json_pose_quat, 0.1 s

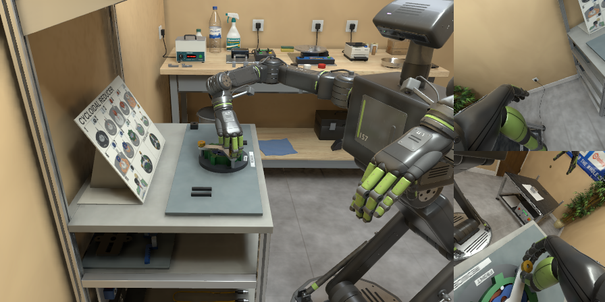R 417 -258 85, -1 -1 -100, 2 100 -1, 18, tips 16 28 124, 24 61 126, 6 61 125, -10 43 56, -22 42 51. L 350 306 261, -1 0 -100, -100 -1 1, 96, tips 15 12 123, 21 -106 124, 4 -106 125, -13 -107 122, -28 -104 102. Base. Camera 781 691 618, -30 -83 -46, -94 34 1
{"right": {"position": [0.417, -0.258, 0.085], "rotation": [0.003, -0.008, -1.000, 0.003], "gripper": 0.018, "thumb": [0.016, 0.028, 0.124], "index": [0.024, 0.061, 0.126], "middle": [0.006, 0.061, 0.125], "ring": [-0.010, 0.043, 0.056], "little": [-0.022, 0.042, 0.051]}, "left": {"position": [0.350, 0.306, 0.261], "rotation": [0.003, 0.710, -0.704, -0.001], "gripper": 0.096, "thumb": [0.015, 0.012, 0.123], "index": [0.021, -0.106, 0.124], "middle": [0.004, -0.106, 0.125], "ring": [-0.013, -0.107, 0.122], "little": [-0.028, -0.104, 0.102]}, "base": [0.000, 0.000, 0.000]}

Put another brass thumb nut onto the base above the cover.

{"right": {"position": [0.416, -0.258, 0.086], "rotation": [0.004, -0.008, -1.000, 0.004], "gripper": 0.003, "thumb": [0.017, 0.043, 0.120], "index": [0.023, 0.054, 0.123], "middle": [0.006, 0.055, 0.122], "ring": [-0.010, 0.044, 0.055], "little": [-0.021, 0.042, 0.051]}, "left": {"rotation": [0.002, 0.710, -0.704, -0.001]}}
